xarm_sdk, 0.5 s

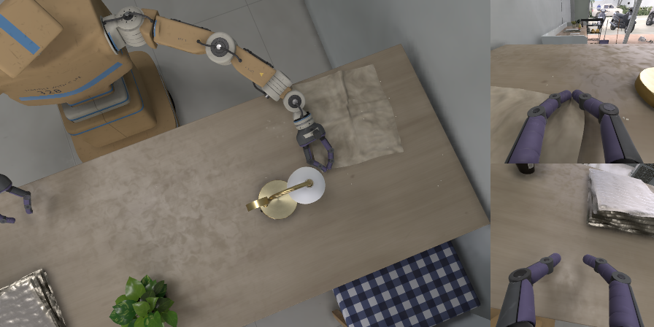R 504 -214 870, 67 2 -74, 17 -98 12, 34, tips 0 -26 146, 0 25 147. L 691 692 775, 93 13 -35, 14 -99 0, 0, tips 0 8 147, 0 -9 148. Camera 772 382 1937, -16 6 -99, 36 93 0
right.set_servo_cartesian([504.4, -213.6, 869.8, 171.0, -41.1, 15.5])
right.set_gripper_position(230)
right.move_thumb(0.0, -26.1, 146.1)
right.move_index(0.0, 24.7, 146.6)
left.set_servo_cartesian([691.2, 692.2, 775.1, -179.6, -69.8, 7.6])
left.set_gripper_position(0)
left.move_thumb(0.0, 7.6, 147.4)
left.move_index(0.0, -8.7, 148.3)

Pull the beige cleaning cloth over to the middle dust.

right.set_servo_cartesian([504.3, -213.6, 869.9, 171.1, -41.2, 15.4])
right.set_gripper_position(231)
right.move_index(0.0, 24.8, 146.5)
left.move_thumb(0.0, -1.3, 143.5)
left.move_index(0.0, 4.5, 142.6)
